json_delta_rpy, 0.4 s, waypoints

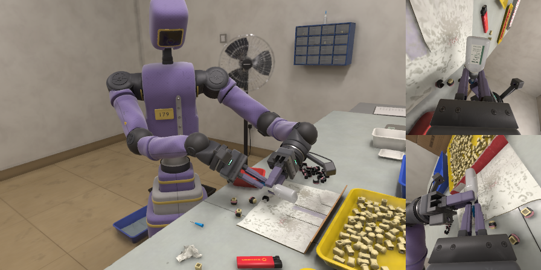R 483 204 821, 44 78 -44, 42 -61 -67, 6. L 501 227 817, 55 -67 -50, 29 -41 87, 16. Camera 1081 12 1139, -95 9 -30, 11 99 -4

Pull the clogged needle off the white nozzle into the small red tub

{"right": {"position": {"x": -61.2, "y": -16.7, "z": 5.6}, "rotation": {"roll": -12.2, "pitch": -5.5, "yaw": 10.9}, "grip": 0.00}, "left": {"position": {"x": 0.7, "y": 0.2, "z": -0.3}, "rotation": {"roll": 0.1, "pitch": -0.1, "yaw": 0.2}, "grip": 0.00}}
